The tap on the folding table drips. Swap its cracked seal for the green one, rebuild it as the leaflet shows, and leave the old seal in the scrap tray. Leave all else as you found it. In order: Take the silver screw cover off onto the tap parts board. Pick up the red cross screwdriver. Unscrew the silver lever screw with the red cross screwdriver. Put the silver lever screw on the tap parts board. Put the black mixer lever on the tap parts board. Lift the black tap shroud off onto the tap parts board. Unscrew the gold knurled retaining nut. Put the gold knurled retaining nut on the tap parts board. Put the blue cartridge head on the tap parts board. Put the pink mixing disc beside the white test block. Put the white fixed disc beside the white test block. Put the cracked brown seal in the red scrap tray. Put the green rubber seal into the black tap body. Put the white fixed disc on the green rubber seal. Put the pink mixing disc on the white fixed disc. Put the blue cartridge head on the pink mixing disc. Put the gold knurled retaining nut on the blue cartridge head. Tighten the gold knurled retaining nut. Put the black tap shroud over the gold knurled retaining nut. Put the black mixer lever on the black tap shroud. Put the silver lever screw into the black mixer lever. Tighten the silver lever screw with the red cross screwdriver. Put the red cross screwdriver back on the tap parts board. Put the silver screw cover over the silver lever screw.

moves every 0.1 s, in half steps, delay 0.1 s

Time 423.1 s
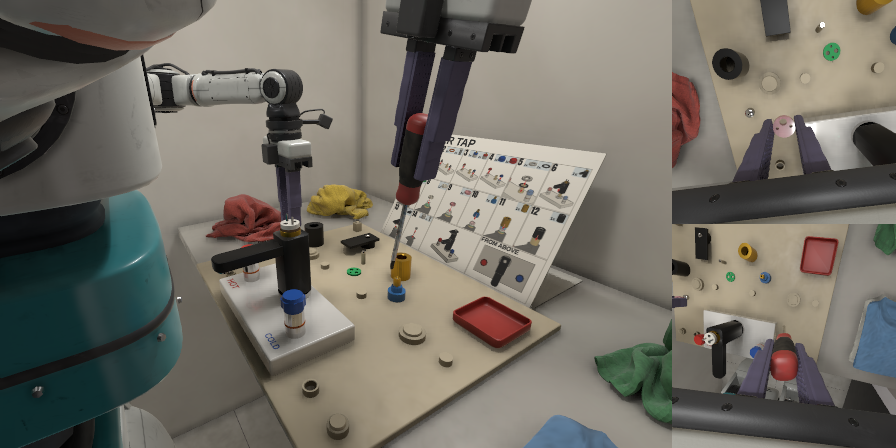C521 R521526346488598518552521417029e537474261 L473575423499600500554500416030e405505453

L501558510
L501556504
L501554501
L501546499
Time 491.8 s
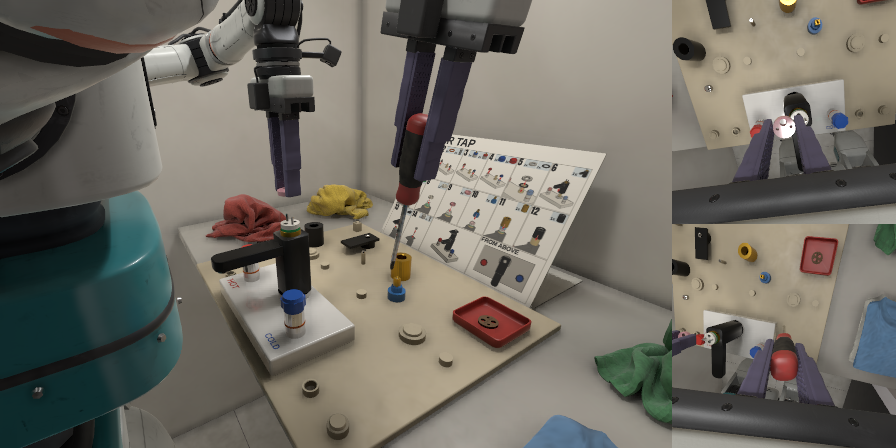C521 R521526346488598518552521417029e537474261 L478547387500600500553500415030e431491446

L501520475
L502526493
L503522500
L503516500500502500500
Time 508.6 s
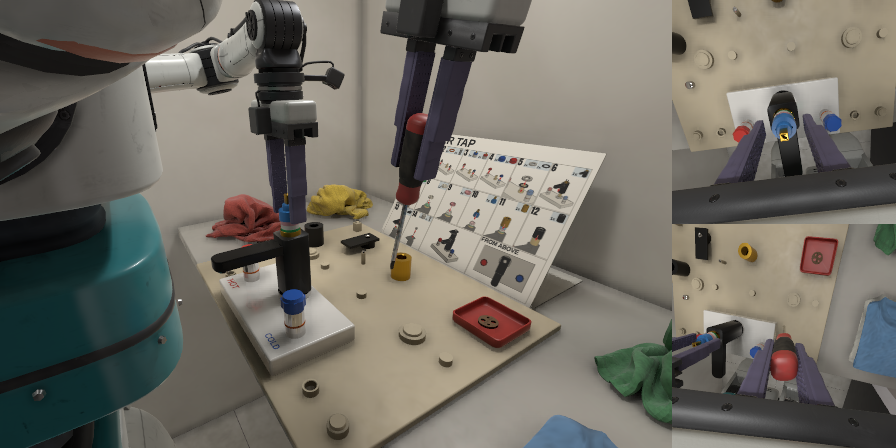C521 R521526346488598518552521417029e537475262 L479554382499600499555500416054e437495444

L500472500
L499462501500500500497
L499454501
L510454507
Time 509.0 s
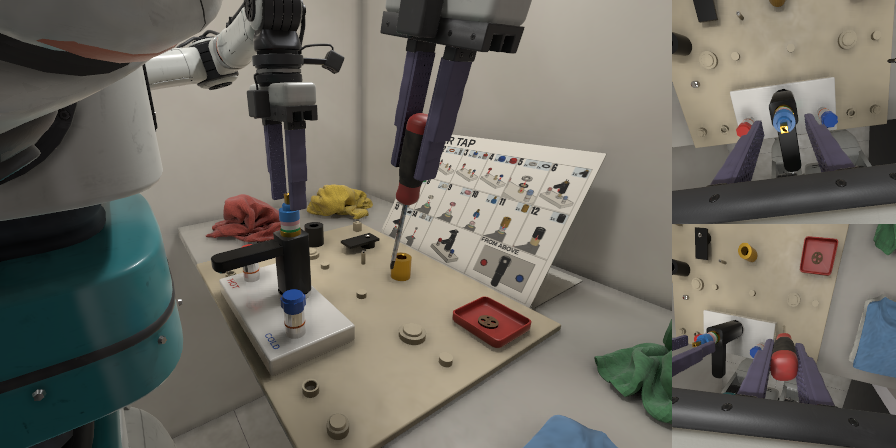C521 R521526346488598518552521417029e537475262 L478548382500600499555500416059e437492443

L525462515501500501507e502466493
L543482522e503466492
L559498530e510486493
L564506535
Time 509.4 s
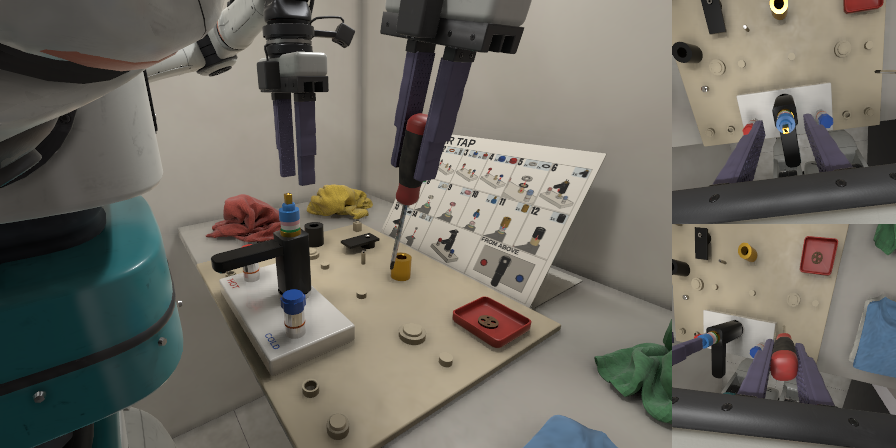C521 R521526346488598518552521417029e537475262 L484540385499600500555500416056e437485442

L563506534
L564504533
L566504531
L563512531500502497500
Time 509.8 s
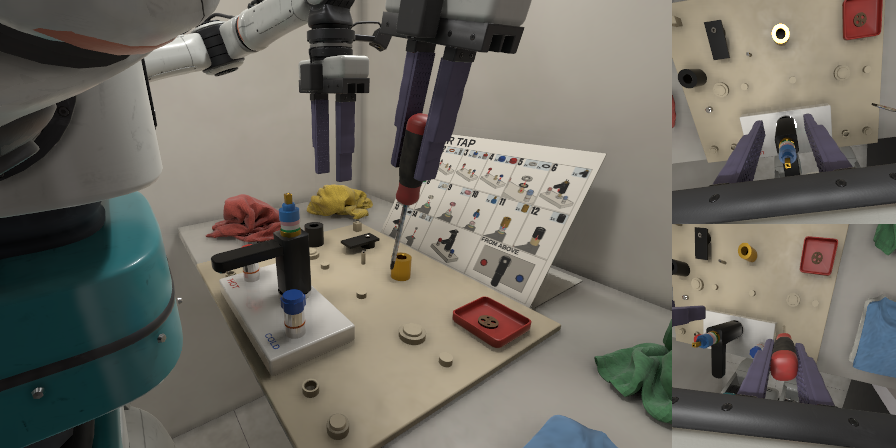C521 R521526346488598518552521417029e537475262 L498541393498600499555500416056e442486439

L560522534
L557530537
L554536534
L549542531
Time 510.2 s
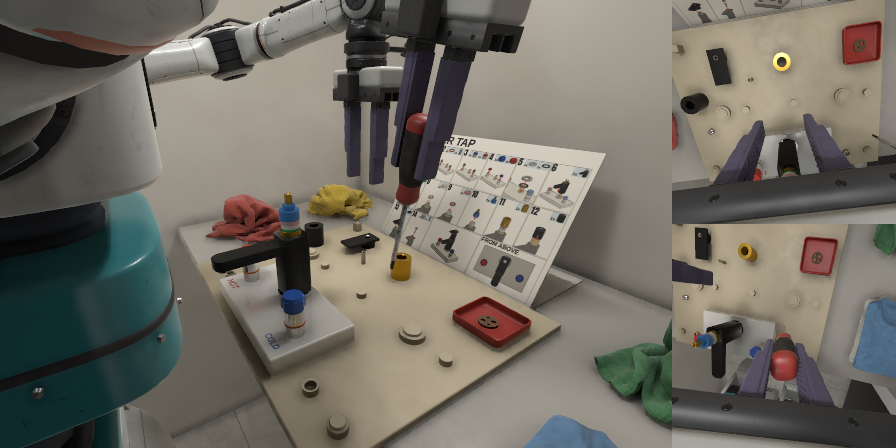C521 R521526346488598518552521417029e537474262 L511545400499600499554500416056e448489436

L545548526
L542554521e519518485
L538560516
L538560514
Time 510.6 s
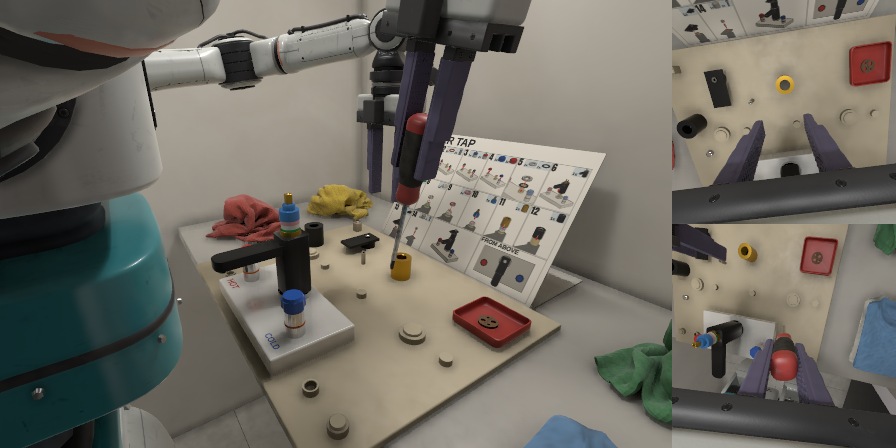C521 R521526346488598518552521417029e537475262 L522556406499600499554500416056e453494433

L535562513
L525562509
L515562505
L507558504
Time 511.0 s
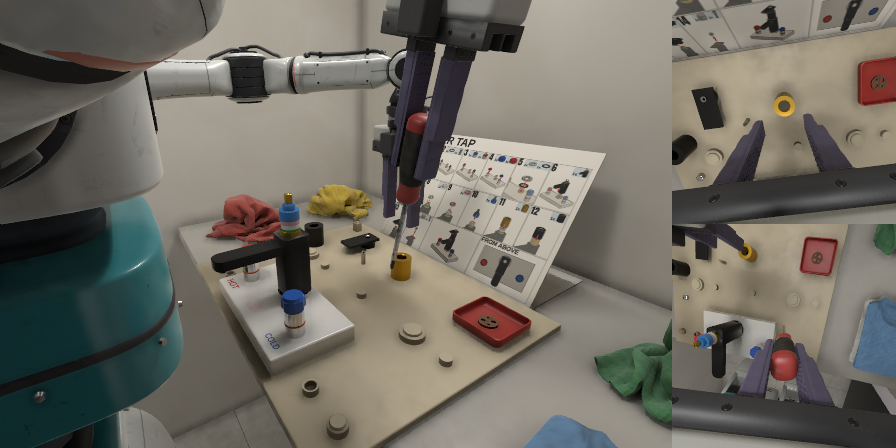C521 R521526346488598518552521417029e537475262 L529569409499600499554500416056e457501428

L503552503
L501542501
L500534500
L500522500
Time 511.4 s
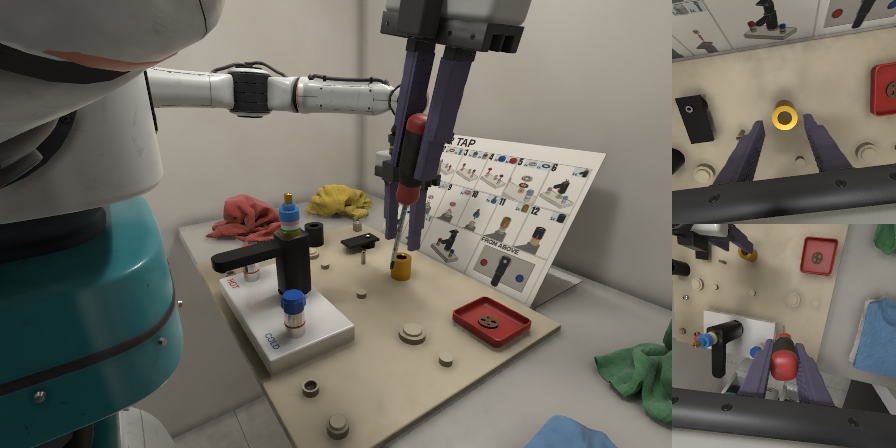C521 R521526346488598518552521417029e537475262 L530581409499600499554500416056e458507427

L500516500
hold
hold
hold
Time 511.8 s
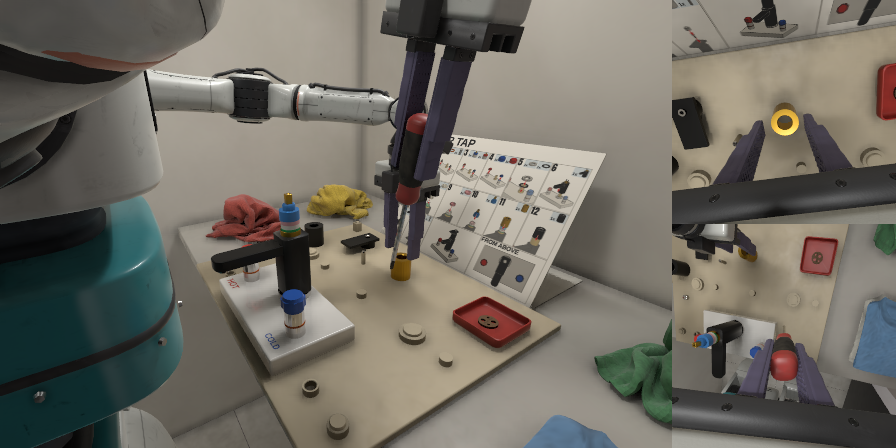C521 R521526346488598518552521417029e537475262 L530585409499600499554500416056e458509427

hold
L501504501
L500510500
L500518500
L500522500
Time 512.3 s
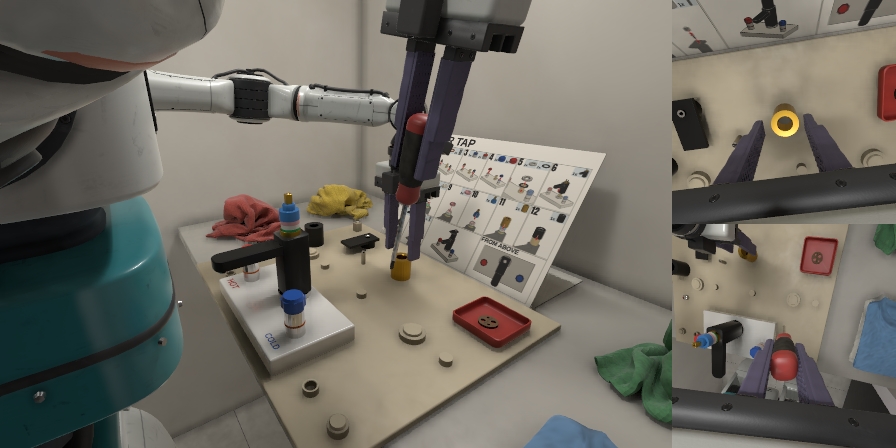C521 R521526346488598518552521417029e537475262 L530586409499600499554500416056e458509427

L500522500
L500522500
L501520499
L502520496
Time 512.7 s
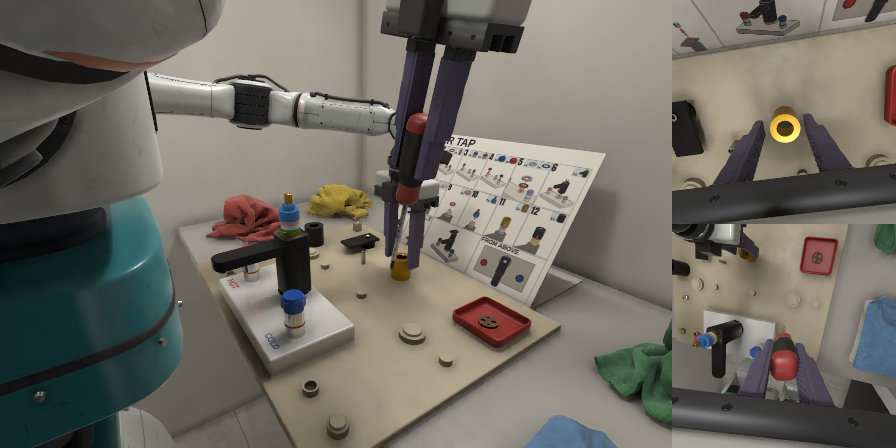C521 R521526346488598518552521417029e537475262 L530590410499600499554500416056e458512426

L500518497
L500512500
hold
L500502500
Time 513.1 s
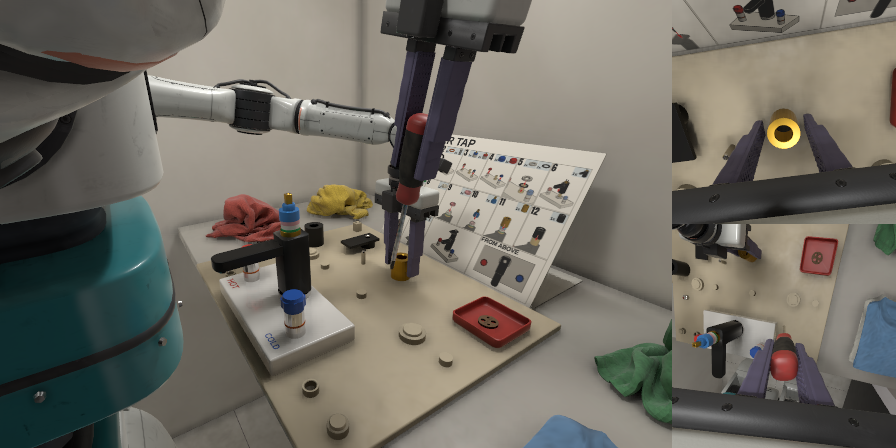C521 R521526346488598518552521417029e537475262 L530594409499600499554500416056e458514426

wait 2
L500500500500500500460
L500500500500500500460
L500498500500500500460
hold
L500500500500500500460
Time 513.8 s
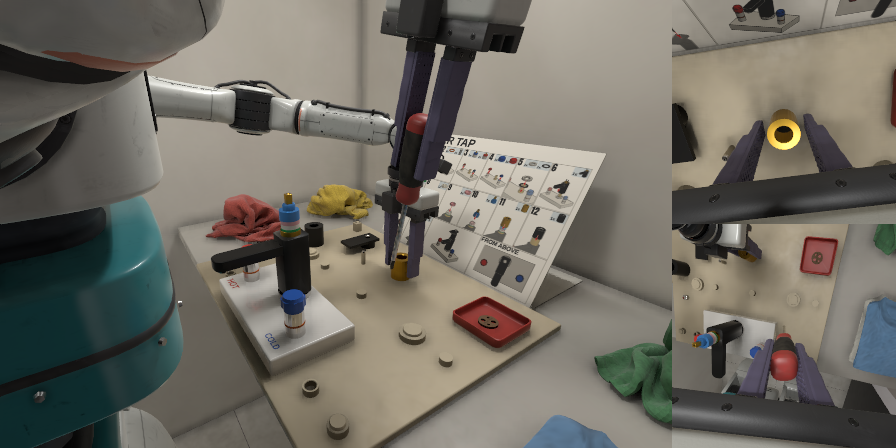C521 R521526346488598518552521417029e537475262 L530594409499600499554500416050e458514426

L500500500500500500490
L500500500500500500490
L500500500500500500490
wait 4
L500496500
L501490501
L501480501
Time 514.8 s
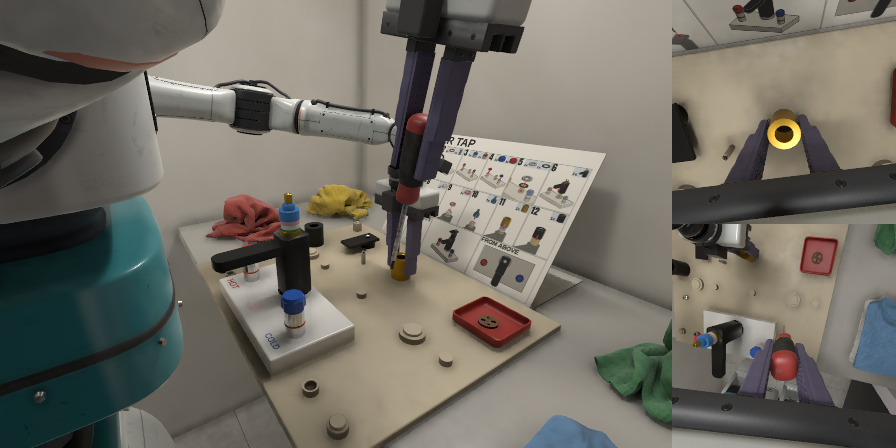C521 R521526346488598518552521417029e537475262 L530594409499600499554500416041e458514426

L500476503
L501470501
L501462499
L500454497
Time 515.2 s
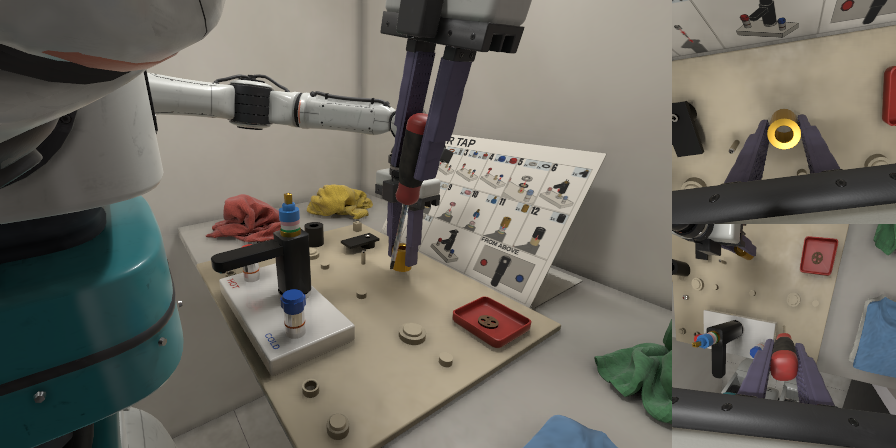C521 R521526346488598518552521417029e537475262 L530588409500600499554500416041e458512426

L500448497
L499444499e498466504
L497440497
L490438496
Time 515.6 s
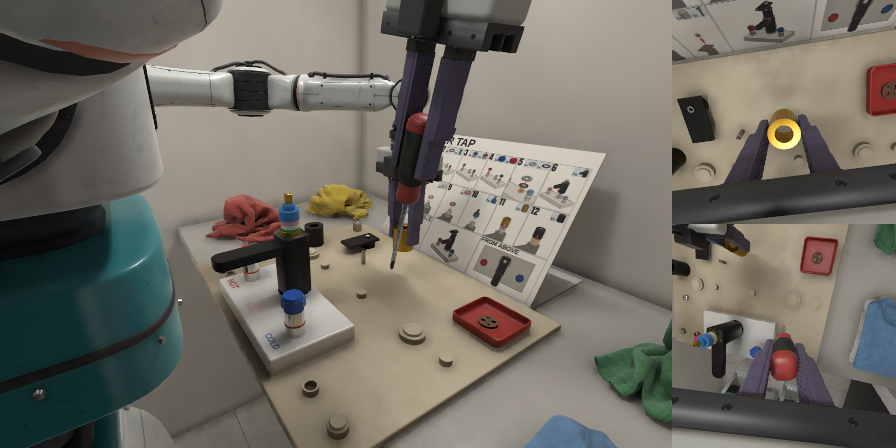C521 R521526346488598518552521417029e537475262 L530576409500600500554500416041e458506427

L485440495
L482442493
L479444487
L475444485
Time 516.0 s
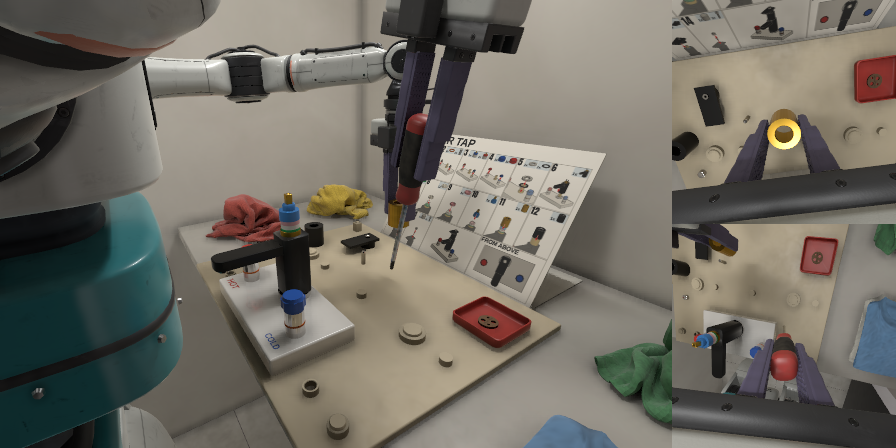C521 R521526346488598518552521417029e537475262 L527563407500600500554500416041e456500430

L471446487
L471444487e486468511
L471444487e486466508
L468444487
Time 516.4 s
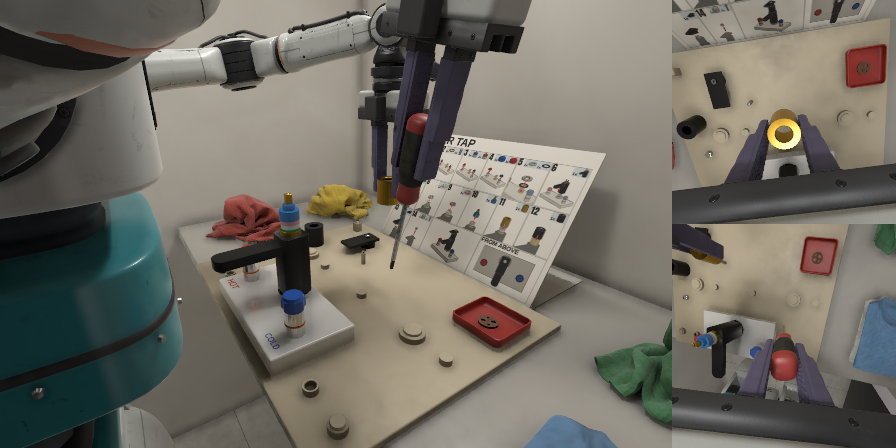C521 R521526346488598518552521417029e537475261 L521551404500600500554500416041e453494432

L462448484
L458452479
L454456478
L454464475e477464511
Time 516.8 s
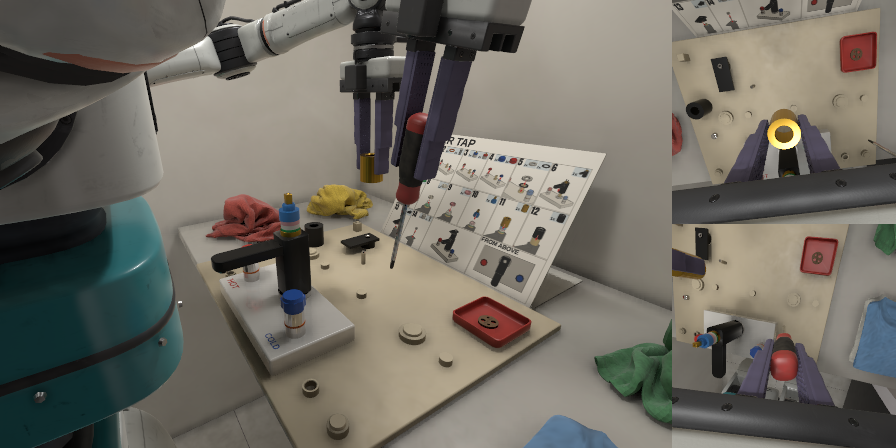C521 R521526346488598518552521417029e537475262 L512540400500600500554500416041e449488435

L454472472e476460509
L451480472e479476509
L448488472
L447490473
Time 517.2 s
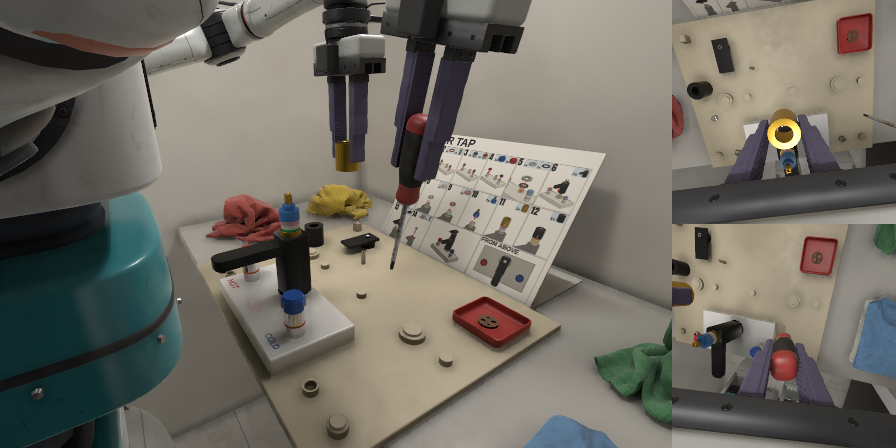C521 R521526346488598518552521417029e537475262 L501534394500600500554500416041e443482437

L444494470
L446496469
L444496468
L444498468
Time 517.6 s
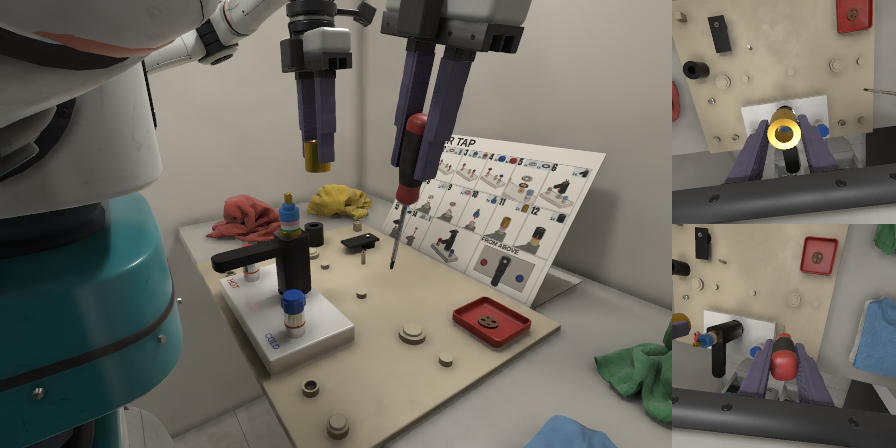C521 R521526346488598518552521417029e537475261 L489533388500600500554500416041e439481440

L448502469
L464520479
L479536490e494510506
L490544498e494514506
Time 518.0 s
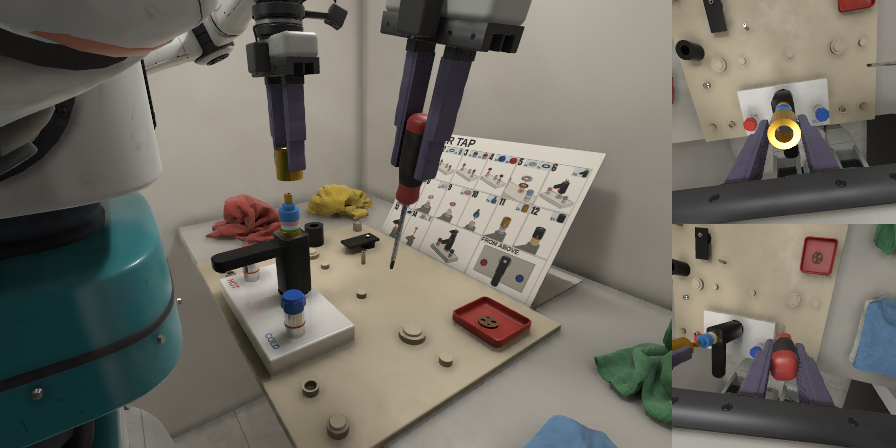C521 R521526346488598518552521417029e537475261 L480536382500600500554500416041e436481441

L496540501
L500532503
L501524501
L500518500
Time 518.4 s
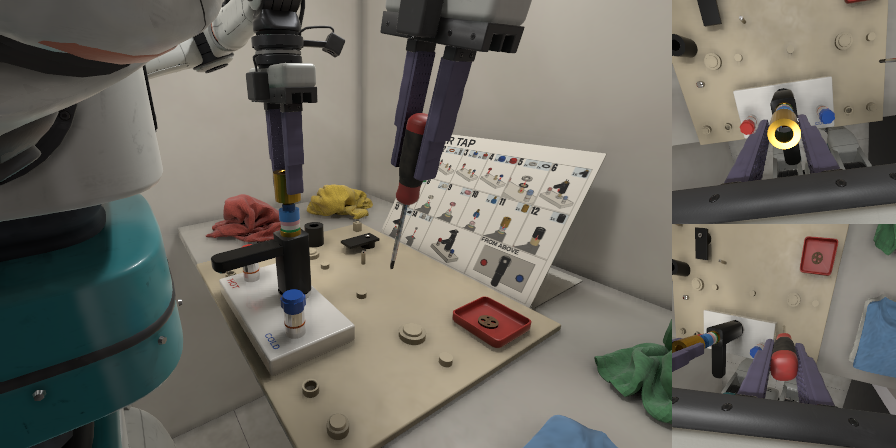C521 R521526346488598518552521417029e537475262 L479544382499600499554500416041e435484443

L499512499
L500506500
hold
hold
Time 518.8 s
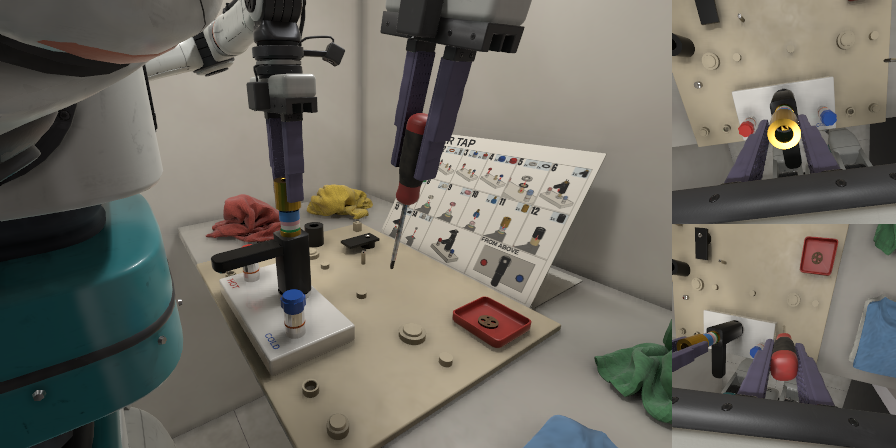C521 R521526346488598518552521417029e537475262 L479546382499600499554500416041e436486443

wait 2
L500500500
hold
L501500499
L501500499
L500502497
L499504499
L500504500
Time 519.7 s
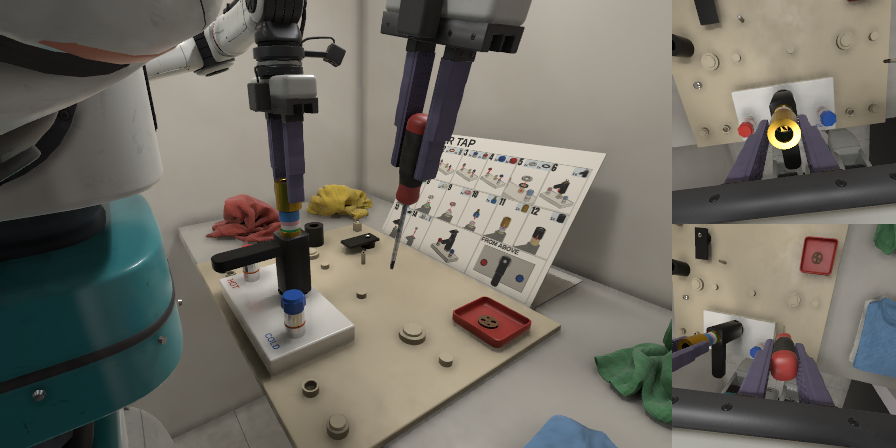C521 R521526346488598518552521417029e537475262 L479547382499600499554500416041e436486443

L500504500
L500506500
L500506500
L499504501
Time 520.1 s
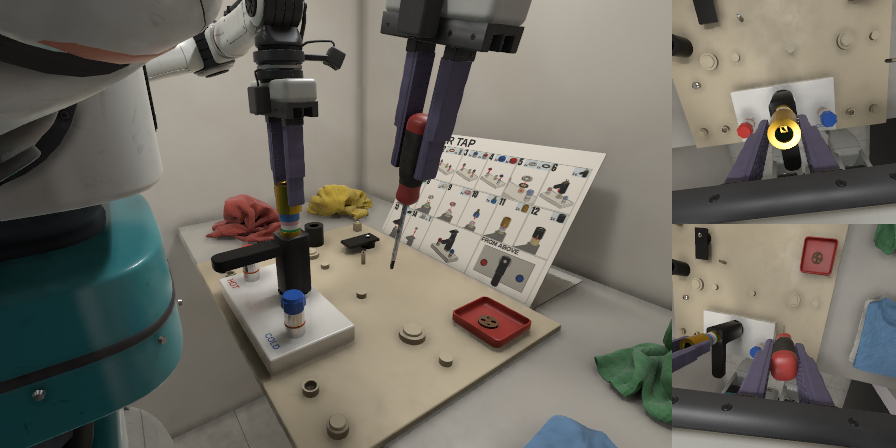C521 R521526346488598518552521417029e537475262 L479548382499600499554500416041e436487443

L499504501
L500504500
L500504500
L500506500
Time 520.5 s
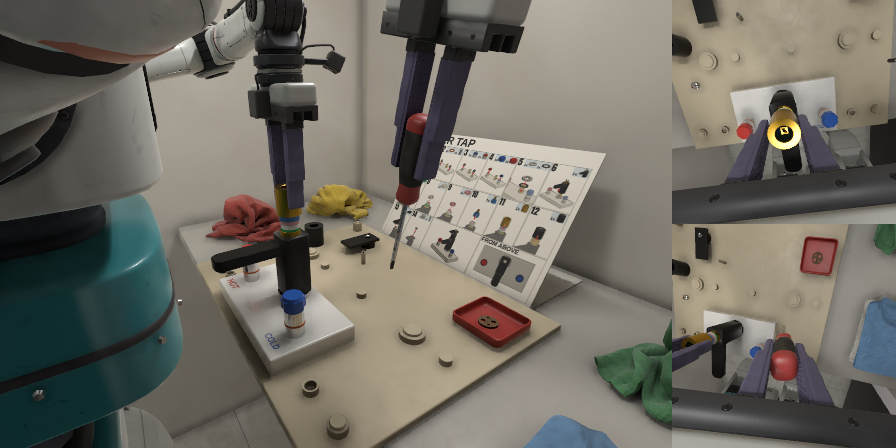C521 R521526346488598518552521417029e537475262 L479549382499600499554500416041e436488443

L500506500
L500504500
L500504500
L500506500
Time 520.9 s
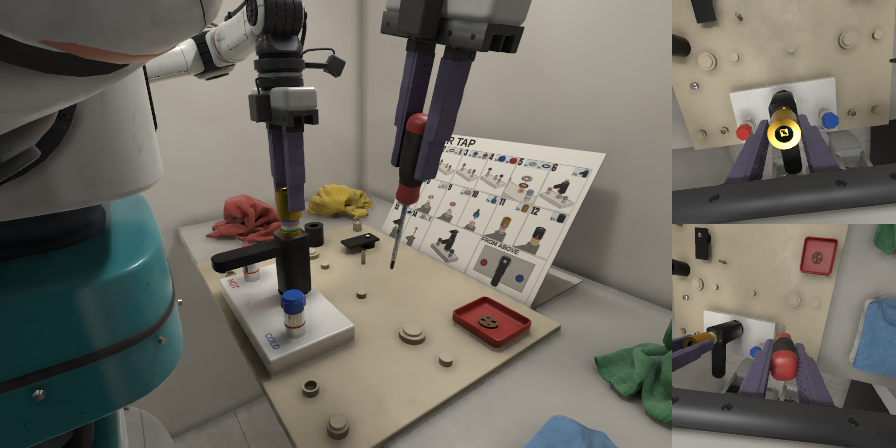C521 R521526346488598518552521417029e537475262 L479550382499600499554500416041e436488443

L500506500
L500504500
L500504500
L499506501
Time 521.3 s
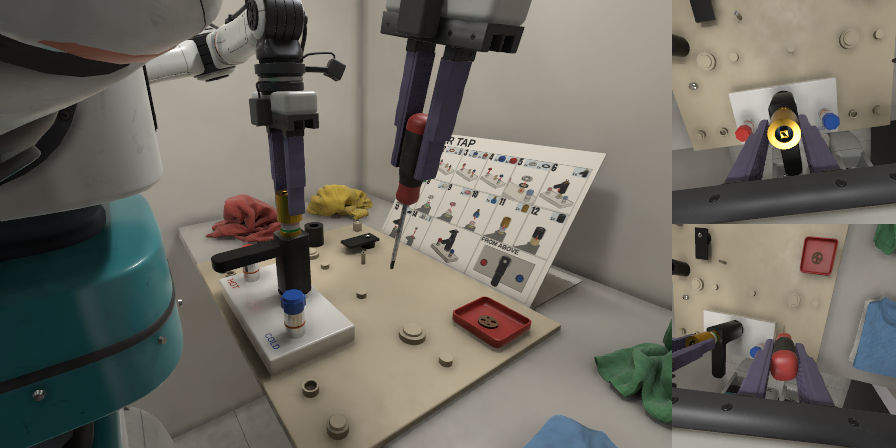C521 R521526346488598518552521417029e537475262 L479552382499600499554500416041e436489443

L499506501
L500504500
L500504497
L500504497
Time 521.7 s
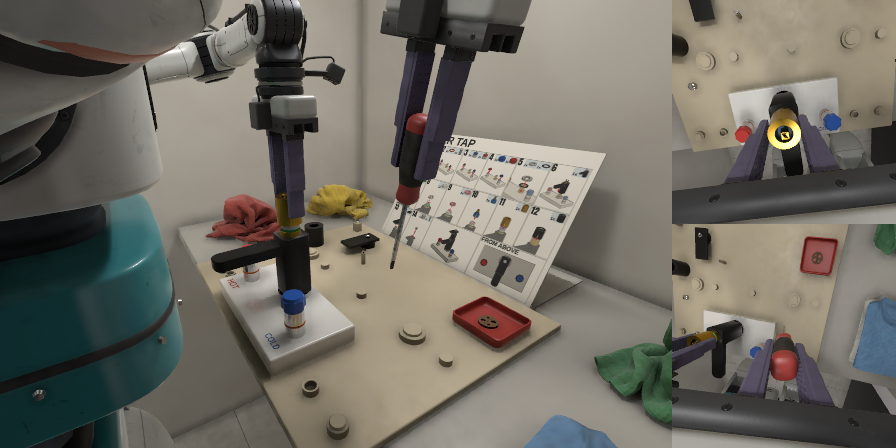C521 R521526346488598518552521417029e537475262 L479553382499600499554500416041e436490444

L500504500
L500504500
L500504500
L500506500
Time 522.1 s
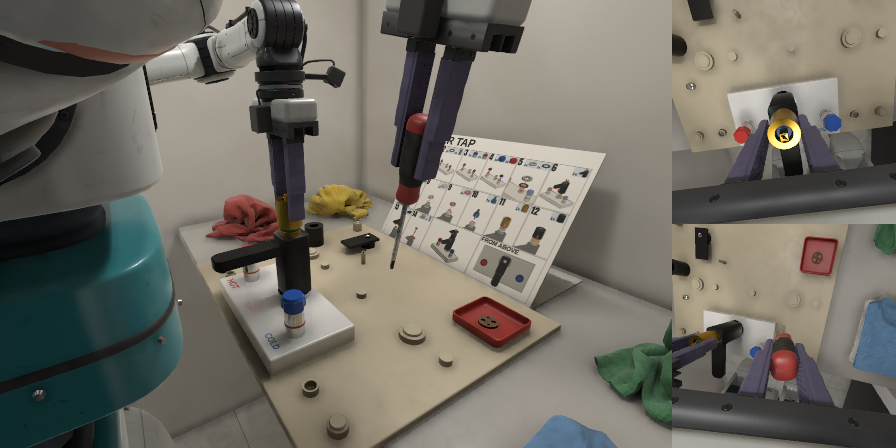C521 R521526346488598518552521417029e537475262 L479554382499600499554500416041e436490444

L500506500
L500504500
L500504500
L500506500
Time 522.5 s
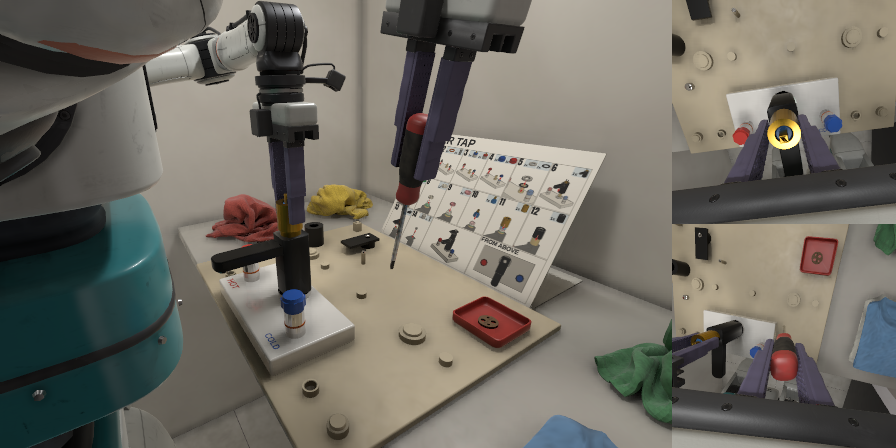C521 R521526346488598518552521417029e537475262 L479555382499600499554500416041e436491444

L500506500
L500504500
L500506500
L500500500
hold
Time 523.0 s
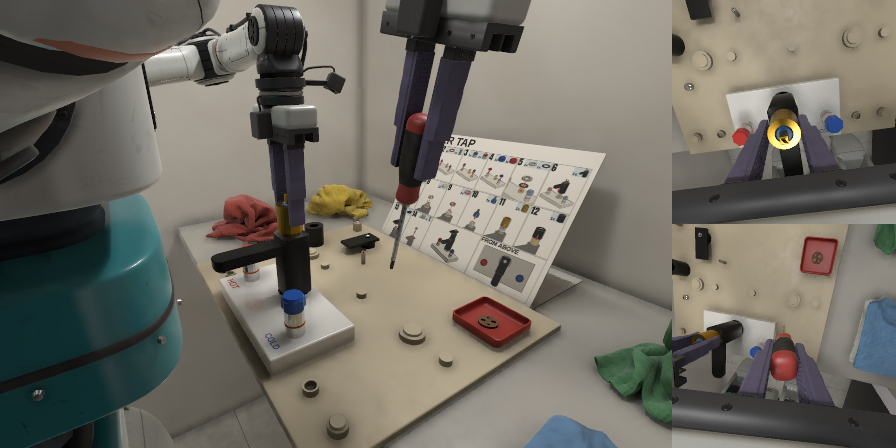C521 R521526346488598518552521417029e537475262 L479556382499600499554500416041e436491444

hold
hold
hold
hold
L500500500500500500506
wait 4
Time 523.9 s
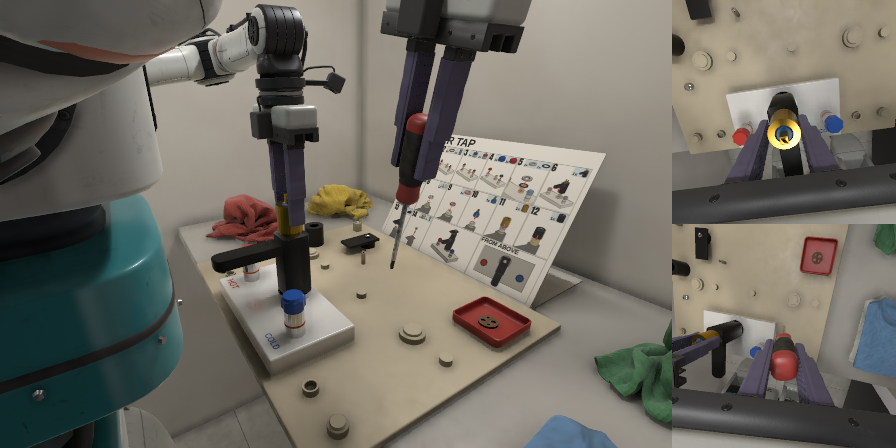C521 R521526346488598518552521417029e537475262 L479556382499600499554500416041e436491444

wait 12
L500500500500504500500
L500500500500516500500
L500500500500526500500
L500500500500530500500
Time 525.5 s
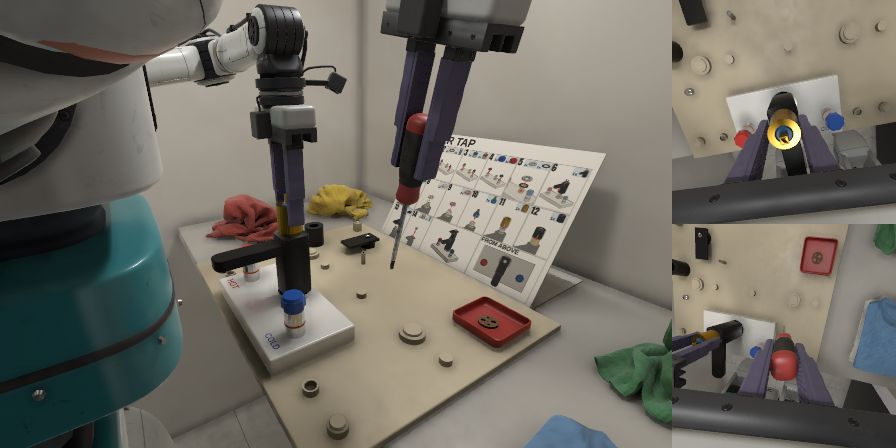C521 R521526346488598518552521417029e537475262 L479556382499600499547500412041e436491444

L500500500500530500500
L500500500500530500500
L500500500500530500500
L500500500501530499500
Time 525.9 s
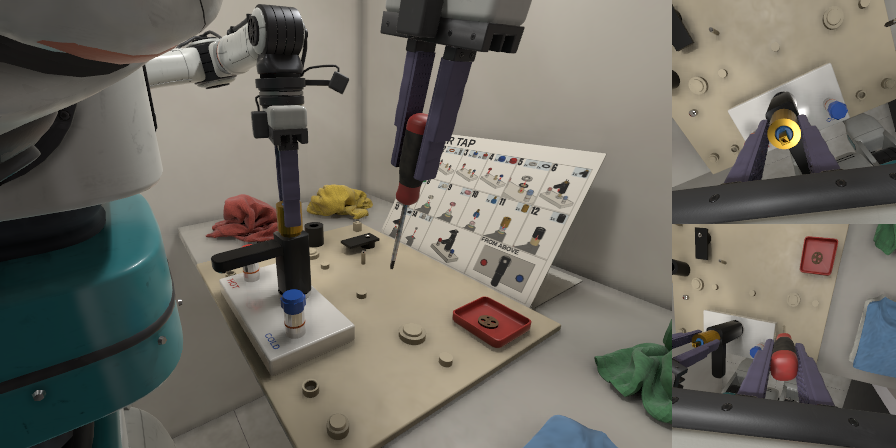C521 R521526346488598518552521417029e537475262 L479556382499600500525500403041e436492444

L500500500501530499500
L501500501500530500500
L501500501500530500500
L500500500500530500500
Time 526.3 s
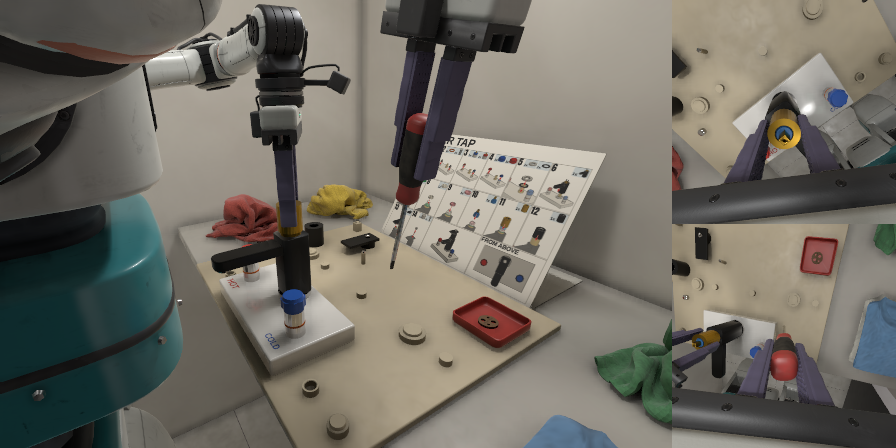C521 R521526346488598518552521417029e537475262 L479556383499600500502500400041e436493444

L500500500501530499500
L500500500500530500500
L501500501500530500500
L500500500500530500500
